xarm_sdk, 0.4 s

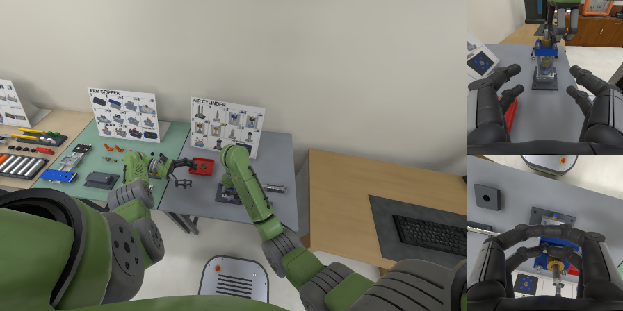R 418 54 149, 0 0 -100, -26 97 0, 0, tips 19 -6 129, 18 4 129, -18 11 131, -18 -12 131. L 461 259 159, 0 -97 -26, -100 0 0, 72, tips 18 44 147, 18 -44 147, -18 -43 147, -18 44 146. Base. Camera 107 13 846, 58 8 -81, 14 -99 0
right.set_servo_cartesian([417.6, 54.1, 148.6, -179.8, -0.3, -165.0])
right.set_gripper_position(0)
right.move_thumb(19.0, -6.3, 128.6)
right.move_index(18.4, 3.9, 128.5)
right.move_middle(-18.4, 11.0, 131.0)
right.move_ring(-18.4, -12.3, 131.1)
left.set_servo_cartesian([461.4, 258.6, 159.4, 179.9, -75.2, -89.9])
left.set_gripper_position(487)
left.move_thumb(18.4, 44.0, 146.6)
left.move_index(18.4, -44.2, 146.7)
left.move_middle(-18.4, -43.4, 146.9)
left.move_ring(-18.4, 44.3, 146.4)
base.move(0.0, 0.0, 0.0)

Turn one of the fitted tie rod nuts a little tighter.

right.set_servo_cartesian([416.7, 54.1, 148.7, -179.8, -0.3, -165.0])
right.set_gripper_position(105)
right.move_thumb(19.0, -15.9, 130.6)
right.move_index(18.4, 15.9, 130.7)
right.move_middle(-18.4, 16.7, 130.0)
right.move_ring(-18.4, -15.8, 130.6)
left.set_servo_cartesian([461.1, 258.7, 159.6, 180.0, -75.2, -90.0])
left.set_gripper_position(485)
left.move_thumb(18.4, 43.9, 146.6)
left.move_index(18.4, -44.3, 146.7)
left.move_middle(-18.4, -43.7, 146.9)
left.move_ring(-18.4, 43.9, 147.2)
base.move(0.0, 0.1, 0.0)
